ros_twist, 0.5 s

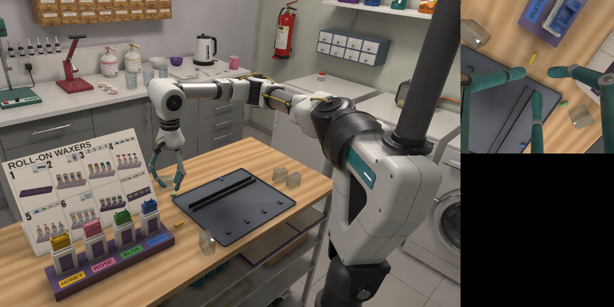R 442 -380 183, -1 -1 -100, 56 -83 0, 34, tips 0 -24 200, 20 11 199, -20 11 199. Base. Camera 395 516 811, -13 -86 -49, -99 12 6

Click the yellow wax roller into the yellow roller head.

twist: {linear: {x: -0.023, y: -0.014, z: -0.176}, angular: {x: 0.00, y: 0.00, z: 0.05}}
gripper: {position: 0.033}
thumb: {thumb_x: 0.000, thumb_y: 0.000, thumb_z: 0.000}
index: {index_x: 0.000, index_y: 0.000, index_z: 0.000}
middle: {middle_x: 0.000, middle_y: 0.000, middle_z: 0.000}
cmd_vel: {linear: {x: 0.000, y: 0.000}, angular: {z: 0.000}}
